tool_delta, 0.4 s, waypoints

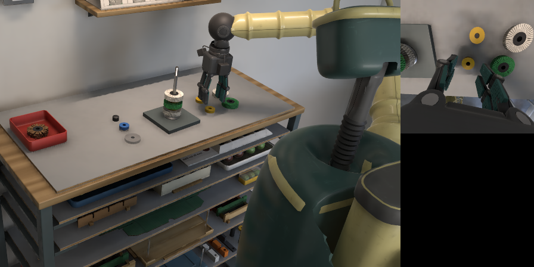R 126 687 1374, 0 100 0, 89 0 45, 52. Camera 756, 7 52 85, 99 -12 0

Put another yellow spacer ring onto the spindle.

R503501539500500500500
